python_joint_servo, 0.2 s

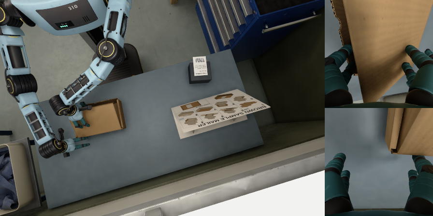R joints 64 16 -48 39 -131 89 103, 623 -243 79, 0 0 -100, 0 100 0, 112, tips 18 -65 131, 19 66 131, -19 66 131, -19 -66 131. L joints 84 -18 -99 50 83 -78 -115, 492 -143 127, 13 -1 -99, 99 -7 13, 89, tips 18 53 131, 19 -52 131, -19 -52 131, -19 53 131. Torso joints 739. Base. Camera 685 236 1110, -12 4 -99, 28 96 0
right.servo_j([1.110, 0.284, -0.845, 0.681, -2.290, 1.548, 1.804])
right.gripper.move(0.112)
right.move_thumb(0.018, -0.065, 0.131)
right.move_index(0.019, 0.066, 0.131)
right.move_middle(-0.019, 0.066, 0.131)
right.move_ring(-0.019, -0.066, 0.131)
left.servo_j([1.463, -0.310, -1.727, 0.865, 1.445, -1.353, -2.005])
left.gripper.move(0.089)
left.move_thumb(0.018, 0.053, 0.131)
left.move_index(0.019, -0.052, 0.131)
left.move_middle(-0.019, -0.052, 0.131)
left.move_ring(-0.019, 0.053, 0.131)
torso.move(0.739)
base.move(0.000, 0.000, 0.000)

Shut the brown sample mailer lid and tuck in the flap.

right.servo_j([1.113, 0.282, -0.845, 0.673, -2.289, 1.547, 1.797])
right.move_thumb(0.018, -0.065, 0.132)
left.servo_j([1.431, -0.336, -1.724, 0.793, 1.460, -1.357, -2.053])
left.gripper.move(0.073)
left.move_thumb(0.018, 0.051, 0.132)
left.move_index(0.019, -0.049, 0.131)
left.move_middle(-0.019, -0.050, 0.131)
left.move_ring(-0.019, 0.051, 0.131)
